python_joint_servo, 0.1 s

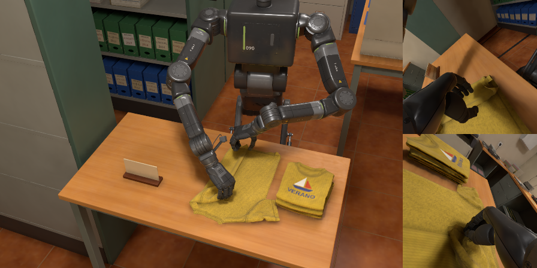R joints 75 15 -106 48 119 -33 -43, 601 -57 25, 0 0 -100, 53 85 0, 0, tips 16 47 124, 23 53 126, 4 50 127, -12 47 122, -27 49 109. L joints 50 24 -67 95 79 -68 -43, 377 -18 74, -1 -1 -100, 18 98 -1, 33, tips 15 -23 124, 21 -71 126, 4 -71 125, -13 -71 122, -28 -73 109. Torso joints 361. Base. Camera 1717 157 1260, -75 -20 -64, -22 98 -5
right.servo_j([1.302, 0.267, -1.857, 0.832, 2.082, -0.576, -0.745])
right.gripper.move(0.000)
right.move_thumb(0.016, 0.047, 0.124)
right.move_index(0.023, 0.053, 0.126)
right.move_middle(0.004, 0.050, 0.127)
right.move_ring(-0.012, 0.047, 0.122)
right.move_little(-0.027, 0.049, 0.109)
left.servo_j([0.868, 0.417, -1.161, 1.651, 1.372, -1.185, -0.745])
left.gripper.move(0.033)
left.move_thumb(0.015, -0.023, 0.124)
left.move_index(0.021, -0.071, 0.126)
left.move_middle(0.004, -0.071, 0.125)
left.move_ring(-0.013, -0.071, 0.122)
left.move_little(-0.028, -0.073, 0.109)
torso.move(0.361)
base.move(0.000, 0.000, 0.000)

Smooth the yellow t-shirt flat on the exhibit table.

right.servo_j([1.302, 0.268, -1.858, 0.834, 2.081, -0.575, -0.743])
right.move_thumb(0.022, 0.088, 0.096)
right.move_index(0.018, 0.026, 0.112)
right.move_middle(0.005, 0.034, 0.118)
right.move_little(-0.027, 0.048, 0.109)
left.servo_j([0.878, 0.366, -1.158, 1.518, 1.392, -1.175, -0.836])
left.move_thumb(0.015, -0.022, 0.124)
left.move_index(0.021, -0.071, 0.125)
left.move_little(-0.027, -0.073, 0.109)
